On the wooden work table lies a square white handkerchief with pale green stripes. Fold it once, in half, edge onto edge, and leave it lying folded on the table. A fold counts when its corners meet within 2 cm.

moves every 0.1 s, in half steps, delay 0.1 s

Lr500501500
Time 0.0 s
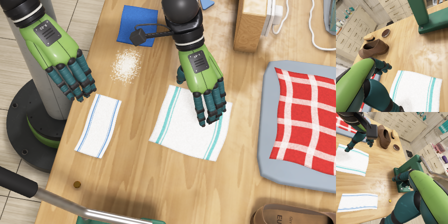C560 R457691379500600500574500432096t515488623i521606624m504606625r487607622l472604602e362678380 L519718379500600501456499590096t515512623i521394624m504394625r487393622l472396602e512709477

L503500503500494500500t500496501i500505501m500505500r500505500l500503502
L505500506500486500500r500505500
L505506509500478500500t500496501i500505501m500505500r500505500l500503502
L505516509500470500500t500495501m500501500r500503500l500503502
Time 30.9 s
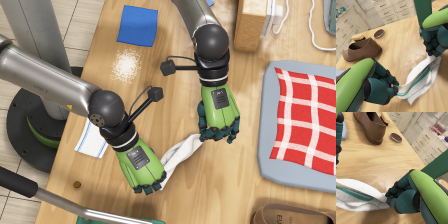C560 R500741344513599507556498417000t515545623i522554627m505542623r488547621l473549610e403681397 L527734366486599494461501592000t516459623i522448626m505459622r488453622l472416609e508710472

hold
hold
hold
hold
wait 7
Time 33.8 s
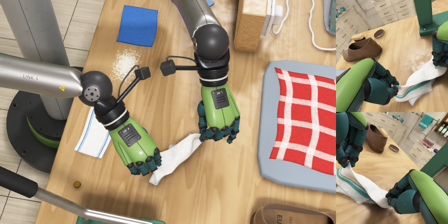C560 R499740353527596494555479419000t514545623i520553626m504542623r488547621l473549610e388685390 L527734366486599494461501592000t516459623i522448626m505458622r488453622l472416609e508710472

Rt504518492i499481492m500498499
Rt504521490i500479491m500497498
Rt505524488i501476490m501496498
Rt504521490i499477491m501498499
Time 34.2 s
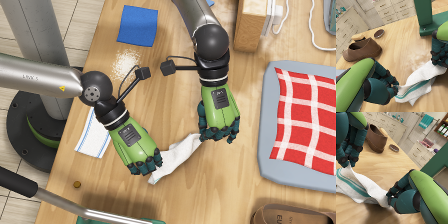C560 R499740353527596494555479419000t515546623i521555627m504542623r488547621l473549610e388685390 L527734366486599494461501592000t516459623i522448626m505458622r488453622l472416609e508710472

Rt502513494i498482493m501500500
hold
hold
hold
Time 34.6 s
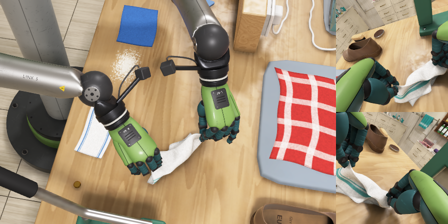C560 R499740353527596494555479419000t515545623i519555627m505542623r488547621l473549610e388685390 L527734366486599494461501592000t516459623i522448626m505458622r488453622l472416609e508710472

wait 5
R500500497
R502494485 L506502495
R505486471497500500500 L513504491
R512486459494500500500 L518510487
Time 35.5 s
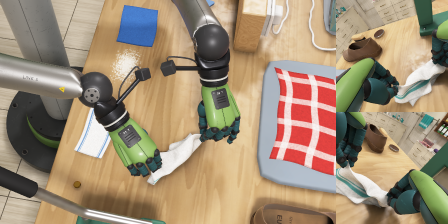C560 R499740352527596494555479419000t515545623i519555627m505542623r488547621l473549610e388685390 L527734366486599494461500592000t516459623i522448626m505458622r488453622l472416609e508710471

R516492455492500500500 L521516481
R519500455487500498500e536490519 L522520477
R520508460486502497500t502518492i501480492m500499499 L522522477
R517512468487502498500t502516494i501481493 L518524478t501487494i498515493
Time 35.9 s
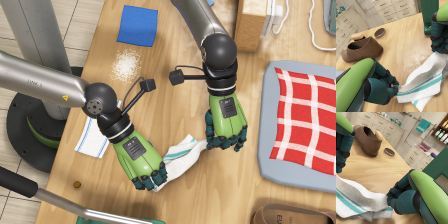C560 R502738342527595488555474421000t515544623i519555627m505542623r488547621l473549610e394683392 L531737362486599494461500592000t516459623i522448626m505458622r488453622l472416609e507707467

R512516478t503520491i502479492 L511522482
R505510487497500500500t502518492i500479492 L506512492t501483493i496517493m500501500
Rt500515493i498482493 Lt501485494i494514494
Rt501515494m499501501 Lt501489496i495512495m500499500
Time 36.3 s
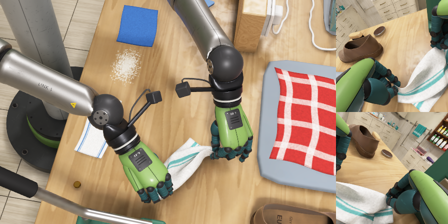C560 R505741337528594483554470422000t516544624i522555627m505541622r488547621l473549610e401684397 L534742358486599494461500592000t516458622i525450625m505459622r488453622l472416609e506705464

Ri495485494 Lm500499500
Rt502515494 Li500513495
hold
hold
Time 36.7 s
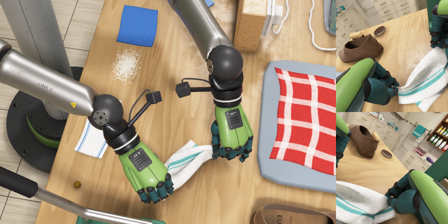C560 R505741337528594482554469422000t514544623i522553627m504541623r488547621l473549610e401684397 L534742358486599494461501592000t515459623i522450626m505458622r488453622l472416609e506705464

hold
hold
hold
hold
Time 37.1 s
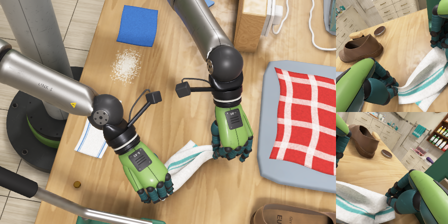C560 R505741337528594482554469422000t515544623i522554627m504541623r488547621l473549610e401684397 L534742358486599494461501592000t515459623i520450626m505458622r488453622l472416609e506705464

hold
R499502499 L502500496
R497504497t501507497i499489496m500506502r499505501l498505500 L503500494t502494497i500507497m499494502r499495501l500501500
R496502496t500490501i500508501m499520504r499518502l497516501 L505496493t501508501i501491501m499479505r499487501l500503500
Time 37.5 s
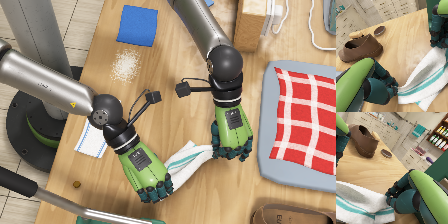C560 R505741337528594482554469422000t515544623i522554627m504541623r488547621l473549610e401684397 L535742358486599494461501592000t515459623i520450626m505458622r488453622l472416609e506705464

R494498497t500476501i499517500m498527503r499527501l500523501 L506494495t500521502i500479501m498471505r499477500l500504500
R494490497t500473501i499520499m499527504r500521500l501521500 L506490497496500498500t501522502i500475501m500476502r500479500l500504500
R494484500i499516498m501513499r501509499 L506488500493500498500t500515500m501488498r501488499
R494480503i500507498m501509499r501505499l501507499 L503484506489500494500i500491498m501492498r501492499
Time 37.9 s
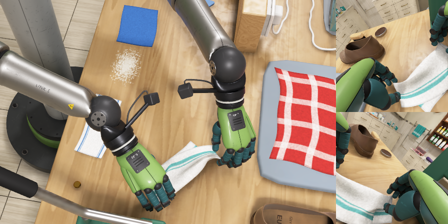C560 R504741336528594482554469422029t515525624i521569627m503567626r487572623l471571611e399684396 L536740357486599492461502592030t515477625i521433627m503431627r487432622l472420609e506704463

R493480507t500498500i500502499l501504499 L497478511486500491500
R494480514 L488480522483500491500m500497500e512534551
R495484518 L483482526483500491500
R495490513 L487490518490500495500
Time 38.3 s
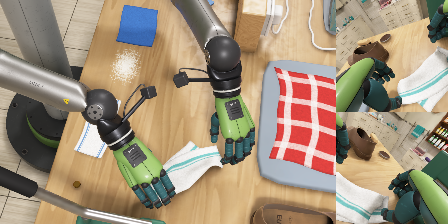C560 R502736338528594482554469422044t515517624i521576625m504576625r488576622l473579609e395682393 L535736359492598482462513591044t515483624i521424625m504424625r488424621l472421609e508709470

hold
L500502500500500500500
hold
L500500500
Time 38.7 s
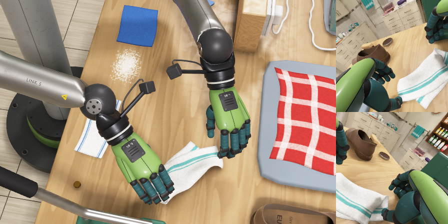C560 R502735339528594482554469422044t515517624i521576625m504576625r488576622l473579609e393682391 L534735361494597478462518591044t515483624i521424625m504424625r488424621l472421609e508712475

hold
R503498503499500499500t500495500i500505500m500506500r500506500l500505500 L496498498497502500500t500506500i500494500m500494500r500494500l500494500
R505496506497498497500t500489500i500511500m500511500r500511500l500511500 L485496498490506498500t500511500i500489500m500489500r500488500l500489499
R509498510499494496500t500489500i500511500m500511500r500511500l500508500 L475494496485510498500t500511500i500490500m500490500l501492500
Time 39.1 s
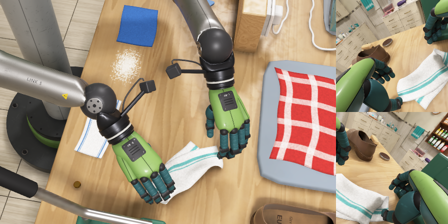C560 R502734339529594481554468422050t515515624i521579625m504580625r488580622l472582609e393682392 L533735361494597476463520591051t515486624i521420625m504420625r488420622l472417610e508712475

R512502516499492493500 L465494494480512496500i500494500m500494500
R512510516499492493500i500502500l500501500 L464500493479514495500l501500500
R508518509499494493500 L464508493478514496500l500499500
R505518506499496493500 L472514493483512499500
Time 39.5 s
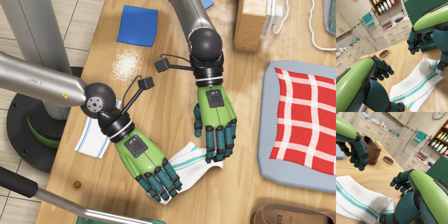C560 R505736342534592482557465426068t515506624i521588625m504588625r488589622l473588609e393684392 L525734359495593463473535590068t515495624i521412625m504412625r488412621l473413610e506717479

R503516503 L483518496492506500500
R500510500 L493516498l499498499
R500504500
hold
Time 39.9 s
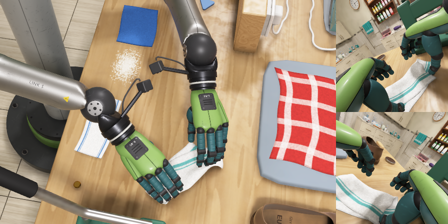C560 R505739343536591482557463426068t515505624i521588625m504588625r488589622l472590609e393686393 L522737358493590458476540589068t515495624i521412625m504412625r488412621l473412610e505720482

hold
R501506499 L500506500
R504516499 L500516497
R506518500500498500500 L499518496
R501512499 L499512499
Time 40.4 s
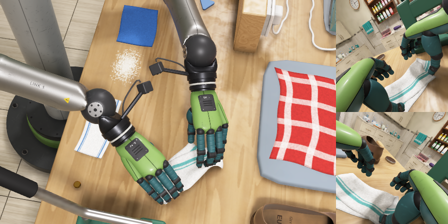C560 R506740343537591482557463426068t515505624i521588625m504588625r488589622l472590609e393687393 L522739358493590458476540589068t515495624i521412625m504412625r488412621l473413610e504720482

R501506499 L500506500
L500504500
R501504499 L500502497
L500504497
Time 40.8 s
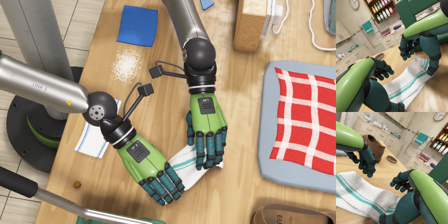C560 R506742343537591483557463427068t515506624i521588625m504588625r488589622l472590609e394688394 L522740358493590458476540589068t515495624i521412625m504412625r488412621l473413610e504721482

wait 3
L500502500t500499501
Rt499500501
L500504497
hold
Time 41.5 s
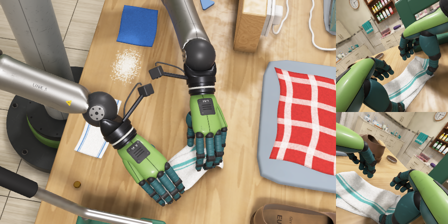C560 R506742343537592483557463427068t515506624i521588625m504588625r488589622l472590609e395688394 L522741358493590458476540589067t515494625i521412625m504412625r488412621l473413610e503721481

hold
R500504500
Rt499499499 Lt500501500
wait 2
Lt500502499
hold
L503504503
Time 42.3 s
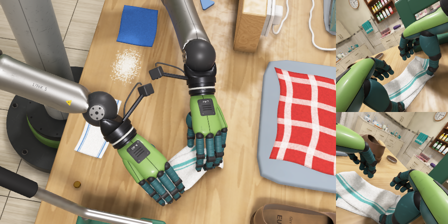C560 R506742343537591483557463427068t515506624i521588625m504588625r488589622l472590609e395688394 L522741357493590458476540589067t515494624i521412625m504412625r488412621l473413610e503720481

Rt499499500 L508504506
L514506509
L518506513
R501504499 L519508515t498503500
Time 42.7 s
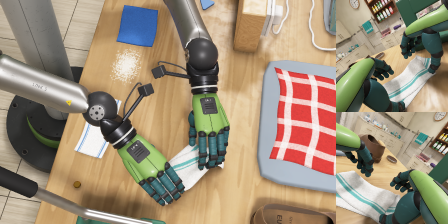C560 R506742343537591483557463427068t515506624i521588625m504588625r488589622l472590609e395688394 L524741359493590458476540589066t517493624i521412625m504412625r488412621l473413610e504720482

L522508515t497504500
L521510514t496505500
R499504499 L519510512t495506500
Rt498498500 L514510509t494507500
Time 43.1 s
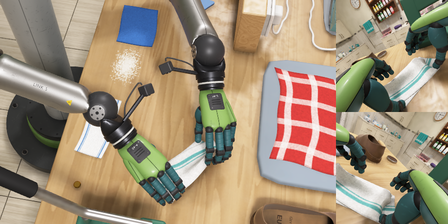C560 R506742343537591483557463427068t516506624i521588625m504588625r488589622l472590609e395688395 L527741361493590457476540588064t518491624i521412625m504412625r488412621l473413610e506720484

Lt493508500
Lt493509500
Lt492509499
Lt492510499
hold
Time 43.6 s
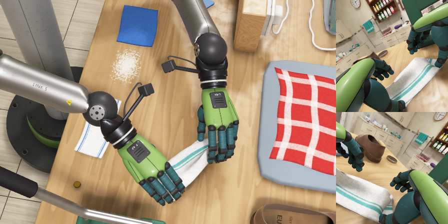C560 R506742343537591483557463427068t516506624i521588625m504588625r488589622l472590609e395688394 L529741362493590457476540588065t517492625i521412625m504412625r488412621l473413610e507720485

Rt497498500 Lt492510498
Lt493510498
Lt493510498
Lt494510499
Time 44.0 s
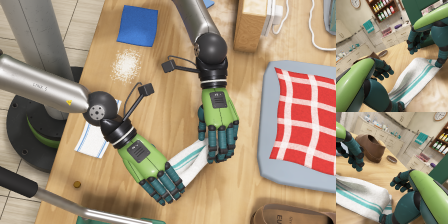C560 R506742343537591483557463427068t515506624i521588625m504588625r488589622l472590609e395688394 L529741362493590457476540589066t515493624i521412625m504412625r488412621l473413610e507719485

Lt494510499
L504514504
L508512509
L514512512
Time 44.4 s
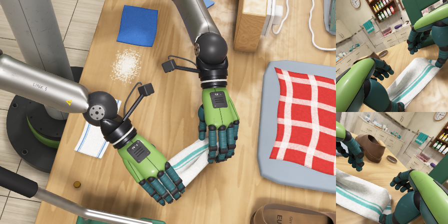C560 R506742343537591483557463427068t515506624i521588625m504588625r488589622l472590609e395688394 L529741362493590457476540589067t514494624i521412625m504412625r488412621l473413610e507719485

L516512515t495510498
L518512516
L519514515
Rt497497500 L516514512t496508499
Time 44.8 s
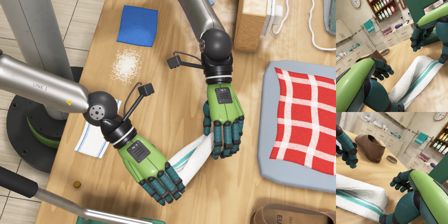C560 R506742343537591483557463427068t515506624i521588625m504588625r488589622l472590609e395688394 L532741365493590458476540589069t514496624i521412625m504412625r488412621l473413610e509719487

L511514509t496507499
Lt496506499
R500506497 Lt497506499
Lt497505499
Lt497504499
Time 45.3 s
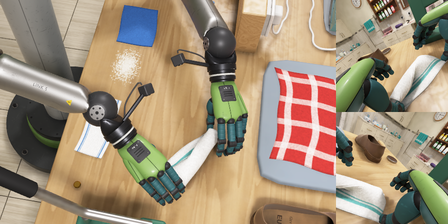C560 R506742343537591483557463427068t515505625i521588625m504588625r488589622l472590609e395688395 L534741366493590458476540589068t515495624i521412625m504412625r488412621l473413610e510719489

Lt497503499
L500512500
Rt498498499 Lt497502500
L497510497t497501500
L495510494
R501498499 L495508494t498501500
R506492497 L496508496t499500500
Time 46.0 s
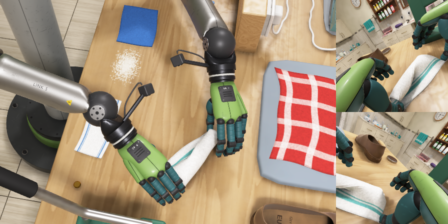C560 R506742343537591483557463427068t515505624i521588625m504588625r488589622l472590609e395688395 L533741366493591458476539589067t513494623i521412625m504412625r488412621l473412610e509719488

R523488498t499499500 L494508497
R540492502t501501500 L496508498t501500500
R535502503t502502500 L499508499t502500501
R520510498 Lt503501501
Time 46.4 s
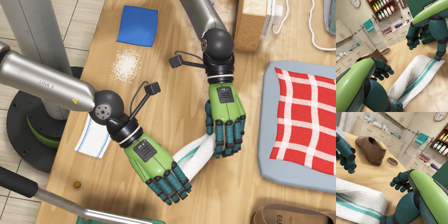C560 R511740343537592483557463427070t513504624i521588625m504588625r488589622l472590609e401686398 L533741366493591458476539589065t512492623i521412625m504412625r488412621l473412610e509719488

R507512496
R503508500 Lt503502501
hold
Rt500500501 Lt502503501
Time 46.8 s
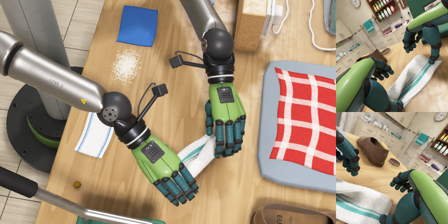C560 R514742343536591483557463427068t515506624i521588625m504588625r488589622l472590609e406686402 L533741366493591458476540589064t514491624i521412625m504412625r488412621l473412610e509719488

Lt502504500
Rt501499501 Lt502505500
Lt501500500i500502500m500502500r500502500l500499500
L499498501t500493500i500507500m500507500r500507500l500505500
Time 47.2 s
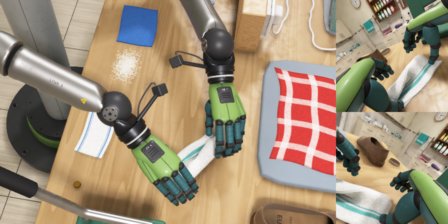C560 R513742343536592483557464427067t515506625i521588625m504588625r488589622l472590609e405686402 L533741365493590458476540589063t515490624i521412625m504412625r488412621l473412609e509719488

R501504499500500497500 L496486504t500488500i500512500m500512500r500512500l500510500
R500504500502500496500 L495472507501500501500t500488500i500512500m500512500r500512500l500510499
R499504499502500496500t501498499 L495468507506500500500t500490500i500512500m500512500r500512500l500509499
R499504499502502496500 L496476504507500502500t500492500i500512500m500512500r500512500l500511500
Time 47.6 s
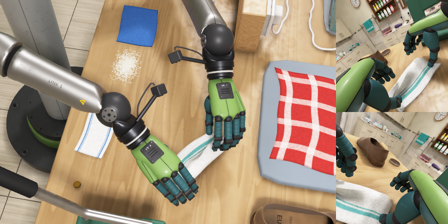C560 R514742343538591484557463426067t515506625i521588625m504588625r488589622l472590609e405686401 L532738367493591459476538589038t515479624i521425625m504425625r488425622l473423609e510719489

R499504499502502496500 L496492504508500503500t500492500i500512500m500512500r500512500l500512500
R499504499502500496500 L498500504510500502500t500492500i500505500m500505500r500505500l500505500
L498502504510502502500t500498500i500505500m500504500r500504500l500505500
R500502500500500497500 L497502503510502502500t500498500
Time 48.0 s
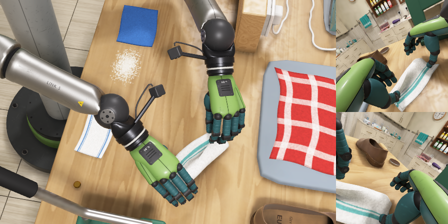C560 R513742343540590485556463426067t516506624i521588625m504588625r488589622l472590609e404687401 L531736368492593465476532592017t515469624i521437626m504437625r488437622l472434609e511717488

R500502500502500496500 L497502503510500502500t500497499i500503499m500502499
L497502503508500503500t499500500i500501500m500501500
L498502504508500503500t500499500i500501500m500501500
Rt499497500 L500502503510500502500t501492498i500505499m500503500
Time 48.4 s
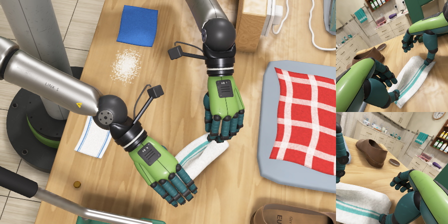C560 R513742343542590486555463425067t516506624i521588625m504588625r488589622l472590609e403687400 L530736369490595472476525594013t515468624i521440625m504439625r488439622l472437609e512715486

L499502501510500502500t500500501i500499500m500501500
Rt499497501 L497502503510500502500t500501501m500499500
L497502503508500503500
L497502503508502503500i500499500
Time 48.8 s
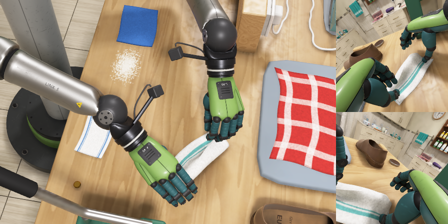C560 R513742343542590486555463425067t515506625i521588625m504588625r488589622l472590609e403687400 L530737370488597479475518595012t515467624i521440625m504440625r488439622l472437609e513713484

L497502503510502502500
L497502503510500502500
Rt499497499 L497502503508500500500
L499502501506500500500
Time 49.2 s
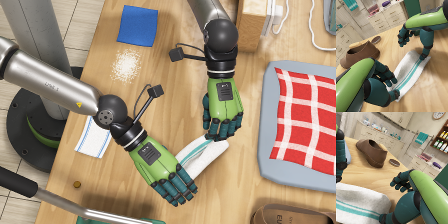C560 R513742343542590486555463425067t515506625i521588625m504588625r488589622l472590609e403687400 L529737371487598486476511596013t515467625i521439625m504439625r488439622l472437609e513712482

Rt499496499
L500500500
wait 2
L501512501500496500500
L503528500500492500500
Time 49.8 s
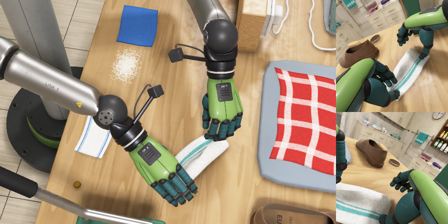C560 R513742343542590486555463425068t515506624i521588625m504588625r488589622l472590609e403687400 L529737371486598487476509597013t515467625i521439625m504439625r488439622l472437609e513711481

L503534494
L505530490500498497500
L505522490
L503514494500500500500
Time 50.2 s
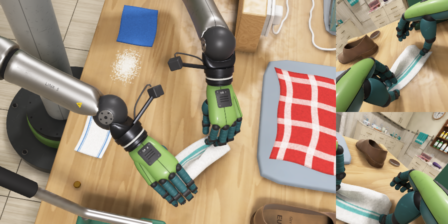C560 R513742343542590486555463425068t515505624i521588625m504588625r488589622l472590609e403687400 L530744370488598487472509596013t515467625i521439625m504439625r488439622l472437609e511713481

L500508497
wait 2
L500508500
Lt499499499
Rt499497500 L500506500
Lm500500501
hold
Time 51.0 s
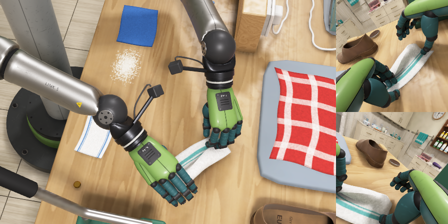C560 R513742343542590486555463425068t515505624i521588625m504588625r488589622l472590609e403687400 L530745370488598487472509596012t515467624i521439625m504440625r488439622l472437609e511713480

L500506500m500499501
Lt500504501i500497500m500495501r500497500l500497500
L500506497t500509501i500491500m500488501r500491500l500491500
L502506496t500516500i500486500m500481500r500490500l500489500
L500506494t501524500i500484500m500475499r500485500l500485500
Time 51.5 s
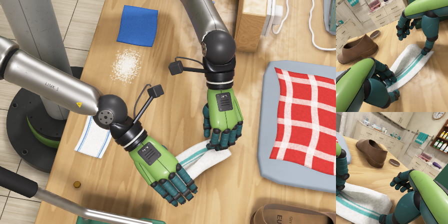C560 R513742343542590486555463425068t515505624i521588625m504588625r488589622l472590609e403687400 L531745369488598486472510596021t515469624i521433625m504433625r488433622l472431609e511713480

L502506496t501530499i500484500m500477498r500484500l501485500
Rt499498500 L502506496t501527499m500491500r500487500
L500508497503500500500t500522498m500501501
L500510497t501514498l500497500
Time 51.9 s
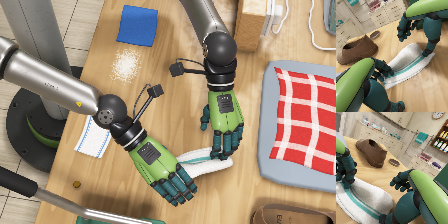C560 R513742343542590486555463425068t515505624i521588625m504588625r488589622l472590609e403687400 L531744367488598487472509596069t516496623i521415625m504410624r488415622l473414609e511712478

L502508496t500507499
L502506496501500501500t500502500m500501500
L500506494t498498501
L502506493503500500500t498495501
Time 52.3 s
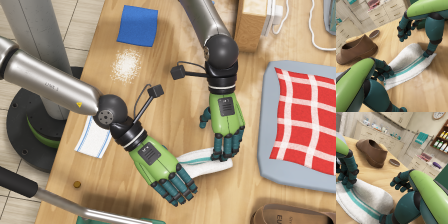C560 R513742343542590486555463425068t515505625i521588625m504588625r488589622l472590609e403687400 L531745366487598489472507596075t517505622i521415625m504414625r488414622l473411609e510711476

L502506493t498492501
L502506493503500500500t498490500
L503506494t498490500
Rt499498499 L502506493t498492500
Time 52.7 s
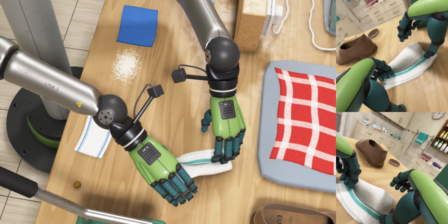C560 R513742343542590486555463425068t515505625i521588625m504588625r488589622l472590609e403687400 L531745365487599491472505596068t515497623i521415625m504414625r488414622l473412609e510710474

L502506493501500501500t499494500
L502506493t499494500
L502506493
hold
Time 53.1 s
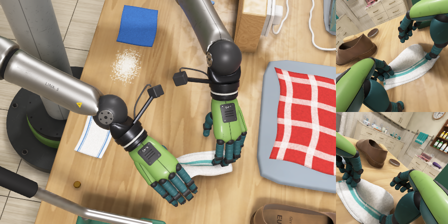C560 R513742343542590486555463425068t515505624i521588625m504588625r488589622l472590609e403688400 L532745364486599492472504596062t514492623i521415625m504415625r488414622l473412609e510708472

Rt499498500 L501504499t500496500
Lt500496501
hold
Rt498498501
R501500499 L500506500
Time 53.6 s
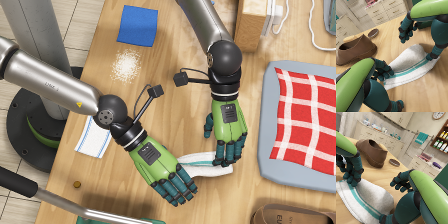C560 R513742343542590486555463425068t515505624i521588625m504588625r488589622l472590609e403688400 L532745363486599492472504596060t515490624i521415625m504415625r488414622l473412609e509708471

R501492499 Lt500499500
R499480499
R493468501t500501500
R483464505t501502500 Lt500499500
